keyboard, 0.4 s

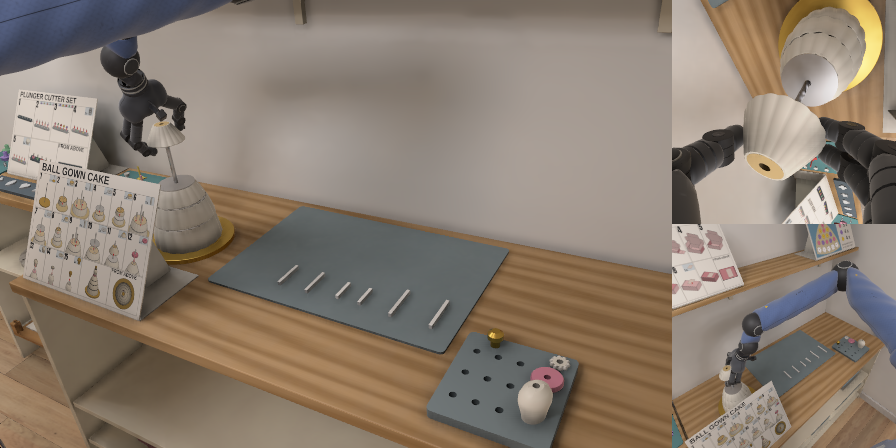R -470 487 1384, -1 84 54, -78 33 -54, 71, tips 0 -50 177, 15 40 178, -15 48 178. Base. Camera 788, -5 49 87, 100 10 0

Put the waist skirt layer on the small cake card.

> d1 f40 x15
